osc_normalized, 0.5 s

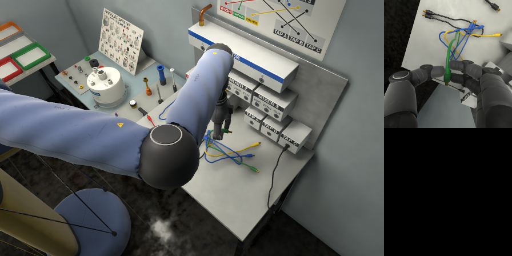R 725 -515 1065, 5 -8 -100, 84 54 0, 7, tips 0 -17 158, 15 10 161, -15 15 160. Base. Camera 254 -969 1961, 35 49 -80, 76 -64 -6

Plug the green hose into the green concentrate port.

[-0.001, 0.003, 0.011, 0.011, 0.001, 0.012, 1.00, 0.000, 0.000, 0.000, 0.000, 0.000, 0.000, 0.000, 0.000, 0.000, 0.000, 0.000, 0.000]
